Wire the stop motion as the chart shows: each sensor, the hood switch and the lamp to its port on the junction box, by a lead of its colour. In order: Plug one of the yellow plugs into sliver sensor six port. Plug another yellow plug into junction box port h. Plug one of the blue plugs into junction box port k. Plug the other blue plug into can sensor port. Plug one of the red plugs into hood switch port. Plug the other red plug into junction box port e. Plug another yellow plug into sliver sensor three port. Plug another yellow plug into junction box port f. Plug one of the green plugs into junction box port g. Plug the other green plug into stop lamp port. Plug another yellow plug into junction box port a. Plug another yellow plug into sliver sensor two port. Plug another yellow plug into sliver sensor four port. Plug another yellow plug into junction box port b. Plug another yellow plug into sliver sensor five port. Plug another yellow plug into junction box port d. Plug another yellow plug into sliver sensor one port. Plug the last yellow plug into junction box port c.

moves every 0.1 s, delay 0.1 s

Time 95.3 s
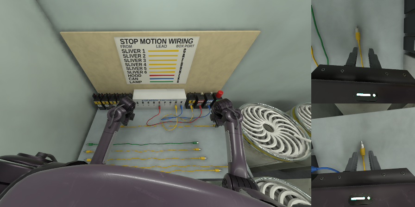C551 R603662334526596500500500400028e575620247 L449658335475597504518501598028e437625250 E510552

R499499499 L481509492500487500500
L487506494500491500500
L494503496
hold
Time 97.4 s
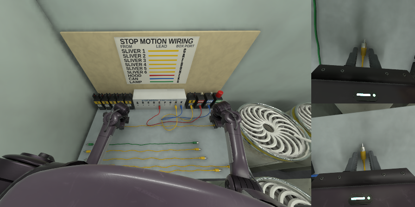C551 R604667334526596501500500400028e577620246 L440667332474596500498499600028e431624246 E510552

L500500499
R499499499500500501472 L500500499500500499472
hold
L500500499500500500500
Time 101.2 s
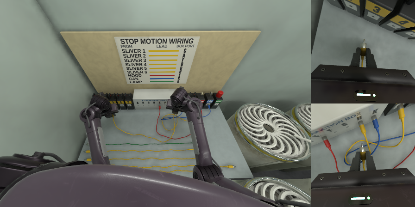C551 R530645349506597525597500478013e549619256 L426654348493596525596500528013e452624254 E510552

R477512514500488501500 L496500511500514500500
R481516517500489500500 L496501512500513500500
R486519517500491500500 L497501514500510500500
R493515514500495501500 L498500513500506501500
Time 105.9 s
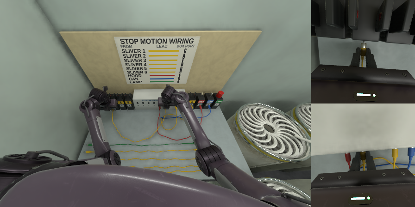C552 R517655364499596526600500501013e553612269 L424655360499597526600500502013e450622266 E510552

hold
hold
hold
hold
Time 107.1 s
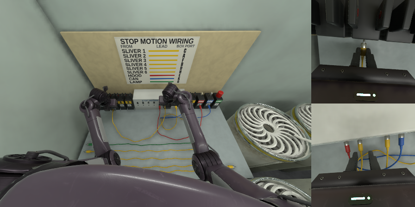C552 R519647360500597526600500497027e549614266 L424655360499597526600500502013e450622267 E510552

R523495479499515499500
R523496479499516499500
R523496478500516500500
R523495477500516500500
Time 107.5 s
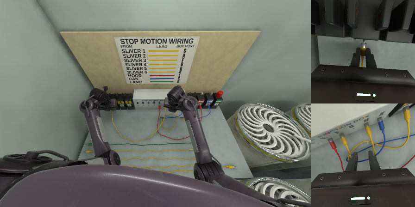C552 R528644351507597525597500474027e550618258 L424655360499597526600500502013e449622267 E510552

R523494476500516500500
R522494476500516500500
R521495477499516500500
R520497479499515500500
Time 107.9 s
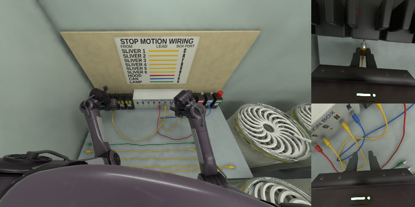C551 R539642340513597522586500448027e553622249 L424655360499597526600500502013e449622268 E510552

R518501479500515500500
R516505479500516499500
R514507479500516499500e508503487
R514507480500516500500
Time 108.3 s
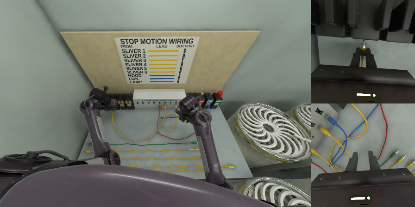C551 R547643331518597518571500429027e557624242 L424655360499597526600500502013e449622268 E510552

R514507480500515500500
R515507479500515500500
R514507478500516500500
R514507479500516500500
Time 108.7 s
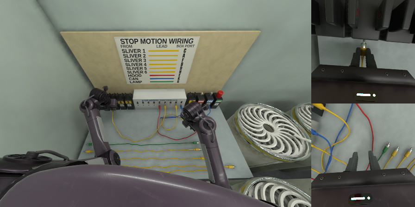C551 R552646323522597514555500416027e560625235 L424655360499597526600500502013e449622268 E510552

R514508479500515500500
R513508478500515500500
R513508479500516500500
R512510480500516500500
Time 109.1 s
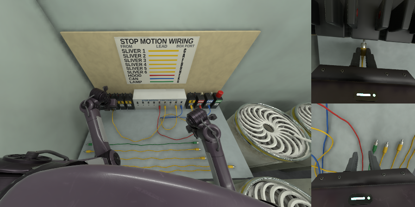C551 R558649314524597509533500406027e565625227 L424655360499597526600500502013e449622268 E510552

R509519481499516500500
R505526483499515500500
R502523487500511499500
R501515491500508499500
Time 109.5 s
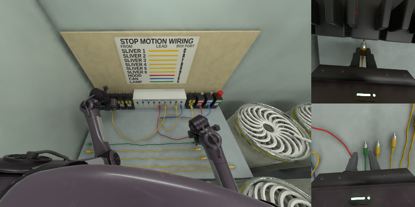C551 R562659305526597501507499400027e569624220 L424655361499597526600500502013e449622268 E510552

R501507495
hold
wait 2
L500499499
L499500500
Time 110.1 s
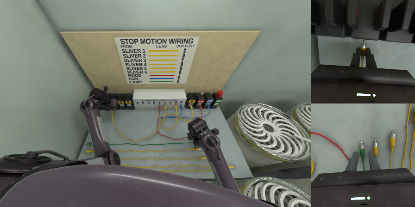C551 R562662304526596500501499400027e571623218 L424655361499597526600500502013e449622268 E510552

L499500501
L500499502
R500500499 L500499503
L500499504
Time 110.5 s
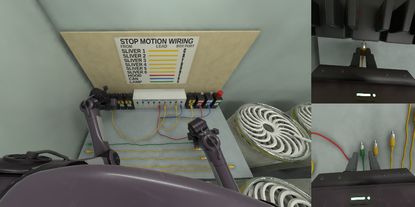C551 R562662304526596500502499400027e571623219 L423655361499597526600500501013e449622269 E510552

L500499505
L499499506
L499499507
L499499508
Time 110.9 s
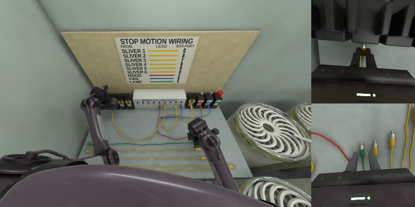C551 R562662304526596500502499400027e571623219 L423655363499597525600500501013e447622271 E510552

L500499509
L500499508
hold
hold
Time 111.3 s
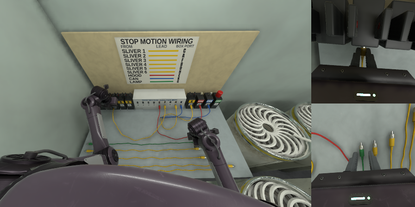C551 R562662304526596500502499400027e571623220 L423655365499597524600500501013e446621272 E510552

L500499506
L500499504
L500499502
L500499500
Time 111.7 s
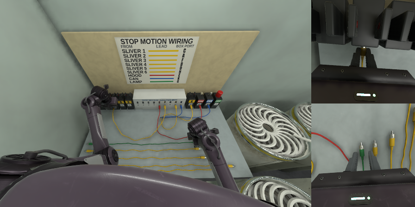C551 R562662305526596500502499400027e571623220 L423655364499597524600500502013e447621272 E510552

L500499498
L501499497
L501499496
hold
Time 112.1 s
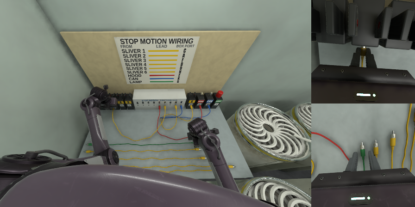C551 R562662304526596500502499400027e571623219 L423655363499597526600500502013e447622269 E510552

hold
L501499497500500500515
L501499496500500500514
hold
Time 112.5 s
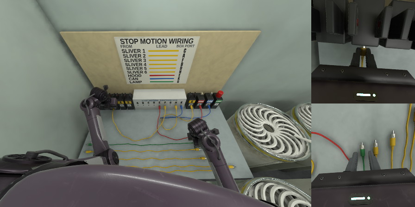C552 R562662303526596500502499400027e571623218 L423655363499596527600500502013e447622268 E510552

hold
L501498498
hold
hold
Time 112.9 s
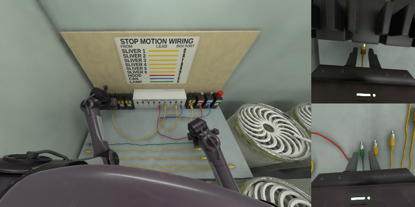C551 R562662304526596500502499400027e571623218 L423655362499596527600500502027e448622269 E510552

Le500500498
Le500502494
Le499502492
L500499498500500500500e498501492
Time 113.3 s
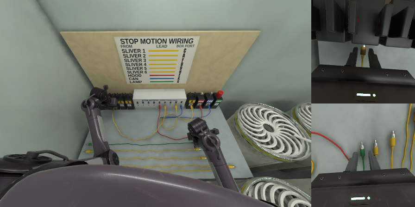C551 R562662304526596500502499400027e571623218 L423655363499596526600500502027e448622267 E510552

hold
Le497502495
hold
Le496501496
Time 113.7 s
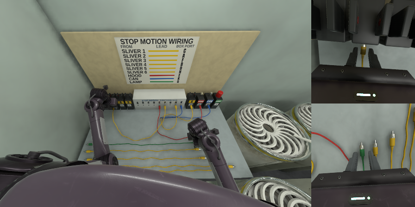C551 R562662304526596500502499400027e571623218 L423655363500597526600500502027e448623265 E510552

hold
Le495500498
hold
Le494500502
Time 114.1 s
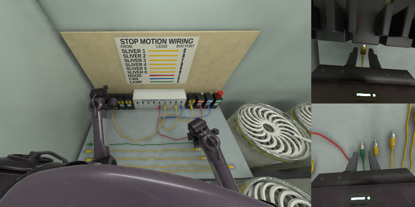C551 R562662304526596500502499400027e571623218 L423655363500597526600500502027e446623263 E510552

hold
L501499499e494499505
L500492497
L500484494
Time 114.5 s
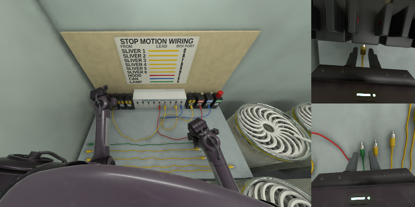C551 R562662304526596500502499400027e571623218 L423655362500597526600500502027e444623264 E510552

L499484491501495500500
L498489489502490501500
L498494489504487501500
L497497490505485501500
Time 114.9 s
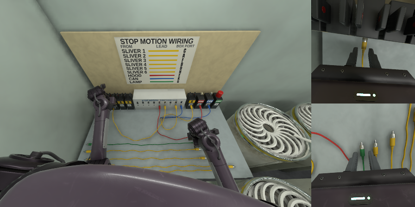C551 R562662304526596500502499400027e571623218 L423649359497596528600501509027e440624261 E510552

L497499490504484501500
L497500490504484501500
L497500489504484501500
L496499489504484501500
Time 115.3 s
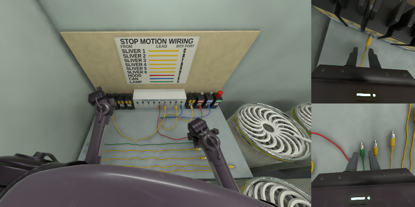C551 R562662304526596500502499400027e571623219 L422649355488594533595501533027e434624254 E510552

L495499490504484501500
L494501490503484501500
L493501491502484501500
L492501492500483500500
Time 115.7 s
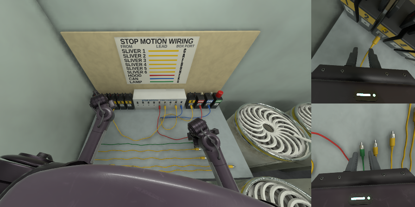C551 R562662304526596500502499400027e571623219 L420649352479592534585500553027e423622250 E510552

L492501493499483500500
L492501494500484500500
L492501493500484500500
L493501492500484500500
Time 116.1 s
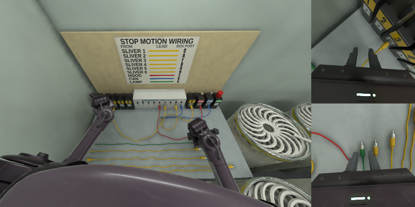C551 R562662304526596500502499400027e571623219 L416650349471591528569500573027e412617253 E510552

L493500492500483500500
L493501492500483500500
L493501491500484500500
L493501491500484500500
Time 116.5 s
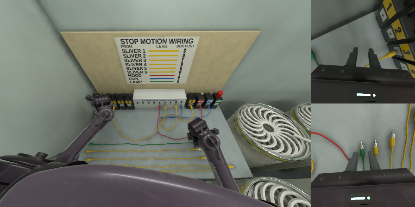C551 R562662304526596500502499400027e571623219 L412651345464591518545500589027e404612257 E510552

L493501492500484500500
L493501491500484500500
L493503485499486499500
L494505477499490497500
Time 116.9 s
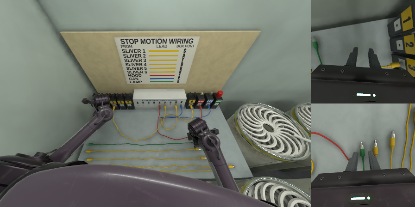C551 R562662304526596500502499400027e571623219 L409651342461591510524500597027e400608260 E510552

L493506470500493497500
L491508464500495497500
L498499498500500500500 B500500500
hold
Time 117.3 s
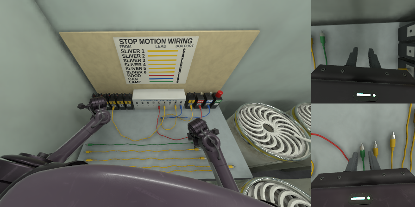C552 R561662303526597500502499400027e570623218 L406653335462592505512500599027e397608255 E510552

L497500499500500500500
hold
hold
L498500499
Le507506495
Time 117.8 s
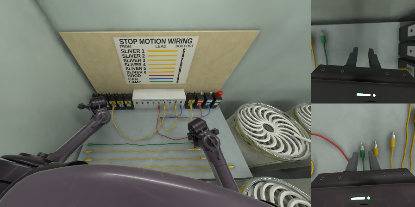C551 R561662304526597500502499400027e570623218 L407653335462593504511500599027e397608255 E510552

Le513511489
Le515513487
Le515512489
Le515511490
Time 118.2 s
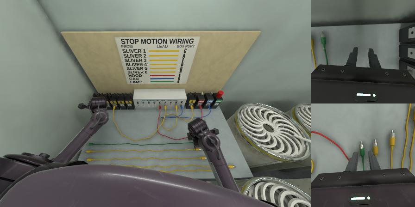C551 R562662304527596500502499400027e572623219 L407653335462593504512500599027e403611252 E510552

Le515510490
Le516509492
Le516508493
Le516508495
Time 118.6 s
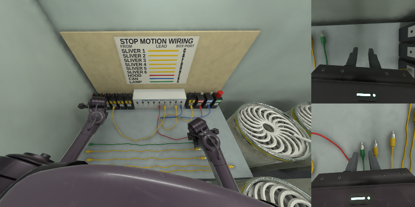C551 R562662304526596500502499400027e571623219 L407653335462593504512500599027e409616247 E510552

Le516508496
Le516507498
Le516506500
Le516506501
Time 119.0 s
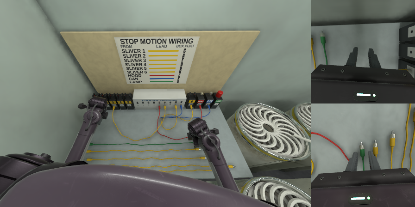C551 R562662304526596500502499400027e571623219 L407653335462592504512500599027e416619245 E510552

hold
Le506503502
hold
hold
